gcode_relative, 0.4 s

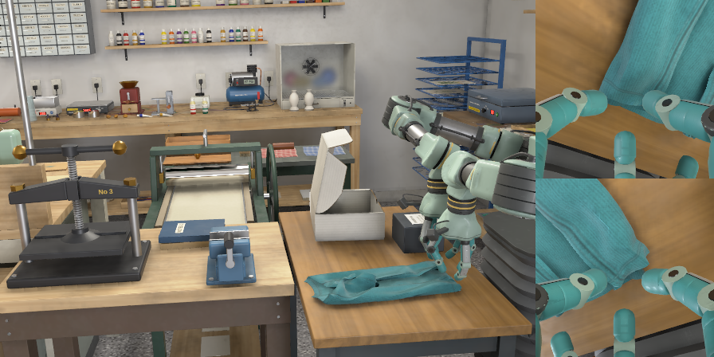R 357 -41 52, 1 10 -99, -87 -50 -6, 31, tips 0 -24 147, 21 12 147, -21 11 147. L 357 60 51, 0 -10 -99, 88 -47 5, 32, tips 0 24 147, 21 -12 147, -21 -12 146. Base. Camera 848 1256 622, -6 -96 -27, -100 7 -3

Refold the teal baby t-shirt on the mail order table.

T1 G91 G1 X0.7 Y1.8 Z-17.1 A-0.1 B0.1 C0.0 S31.6
T2 G91 G1 X-1.4 Y-2.4 Z-17.1 A0.5 B0.0 C-1.1 S32.5
